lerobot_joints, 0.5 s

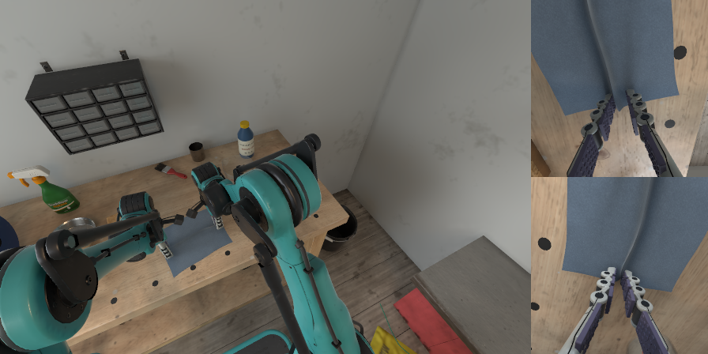R joints -11 35 137 0 89 -89, 552 -75 20, 1 1 -100, 99 17 1, 13. L joints -7 31 140 0 89 -73, 520 114 21, 1 0 -100, -99 -17 -1, 23. Torso joints 159. Camera 45 -33 786, 61 -29 -74, -42 -91 0
{"right_j1.pos": -11.1, "right_j2.pos": 35.2, "right_j3.pos": 136.8, "right_j4.pos": 0.2, "right_j5.pos": 89.3, "right_j6.pos": -88.7, "right_grip.pos": 11, "left_j1.pos": -7.5, "left_j2.pos": 31.0, "left_j3.pos": 140.4, "left_j4.pos": 0.0, "left_j5.pos": 89.4, "left_j6.pos": -73.0, "left_grip.pos": 19, "t1.pos": 159.2}

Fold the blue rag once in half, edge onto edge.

{"right_j1.pos": -11.0, "right_j2.pos": 35.7, "right_j3.pos": 137.0, "right_j4.pos": 0.3, "right_j5.pos": 90.0, "right_j6.pos": -88.4, "right_grip.pos": 0, "left_j1.pos": -7.5, "left_j2.pos": 31.5, "left_j3.pos": 141.0, "left_j4.pos": -0.1, "left_j5.pos": 89.8, "left_j6.pos": -72.6, "left_grip.pos": 0, "t1.pos": 158.7}
